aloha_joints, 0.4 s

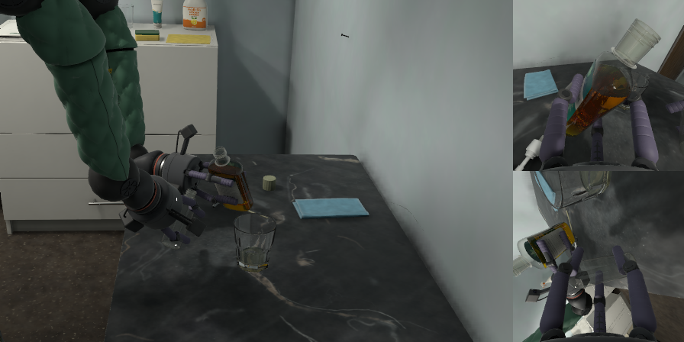R joints -7 39 48 86 144 27 52, 530 81 81, 45 59 -67, -5 -74 -68, 51. L joints 30 62 20 90 120 76 23, 626 182 108, 87 -49 -1, -40 -73 56, 55. Torso joints 277. Camera 535 -913 648, 11 90 -42, 99 -10 5
[0.530, 1.088, 0.345, 1.572, 2.102, 1.321, 0.400, 0.54, -0.117, 0.676, 0.834, 1.496, 2.507, 0.471, 0.914, 0.50, 0.277]

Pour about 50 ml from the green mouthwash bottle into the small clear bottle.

[0.532, 1.091, 0.318, 1.513, 1.877, 1.244, 0.277, 0.44, -0.117, 0.676, 0.834, 1.496, 2.507, 0.471, 0.914, 0.41, 0.277]
